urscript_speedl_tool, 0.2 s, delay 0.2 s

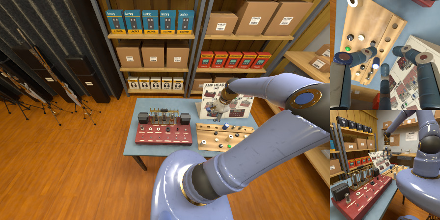R 318 584 402, 0 100 1, 14 -1 99, 33, tips 0 -25 147, 22 12 147, -21 12 147. Base. Head 0 52. Camera 792, 0 79 61, 100 0 0

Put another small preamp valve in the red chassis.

speedl(in_tool([-0.239, 0.038, 0.001, 0.00, 0.00, 0.03]), a=5)
rq_move(196)
set_thumb([0.000, 0.000, 0.000])
set_index([0.000, 0.000, 0.000])
set_middle([0.000, 0.000, 0.000])
set_base([0.000, 0.000, 0.00])
set_head([0.00, 0.00])
